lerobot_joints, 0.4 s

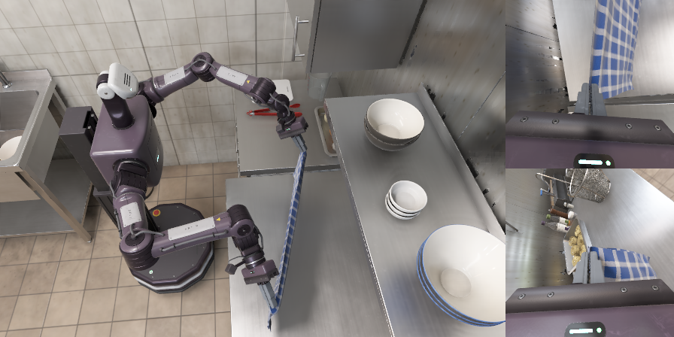R joints 141 67 -138 91 -85 -45 55, 526 -631 1099, 31 -84 -45, -60 20 -78, 2. L joints 114 7 -106 55 -52 21 -142, 712 -58 1102, 45 -44 -78, -77 25 -59, 2. Torso joints 669. Camera 463 -913 2172, 3 59 -81, 100 -8 -2
{"right_j1.pos": 140.8, "right_j2.pos": 66.9, "right_j3.pos": -137.8, "right_j4.pos": 91.0, "right_j5.pos": -84.8, "right_j6.pos": -45.3, "right_j7.pos": 54.7, "right_grip.pos": 2, "left_j1.pos": 114.5, "left_j2.pos": 6.9, "left_j3.pos": -106.4, "left_j4.pos": 54.8, "left_j5.pos": -51.6, "left_j6.pos": 21.3, "left_j7.pos": -141.7, "left_grip.pos": 2, "t1.pos": 668.6}

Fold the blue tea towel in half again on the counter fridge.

{"right_j1.pos": 126.4, "right_j2.pos": 63.9, "right_j3.pos": -130.1, "right_j4.pos": 81.3, "right_j5.pos": -76.8, "right_j6.pos": -45.6, "right_j7.pos": 49.2, "right_grip.pos": 0, "left_j1.pos": 107.7, "left_j2.pos": 7.1, "left_j3.pos": -107.5, "left_j4.pos": 54.5, "left_j5.pos": -40.8, "left_j6.pos": 13.1, "left_j7.pos": -143.8, "left_grip.pos": 5, "t1.pos": 669.0}
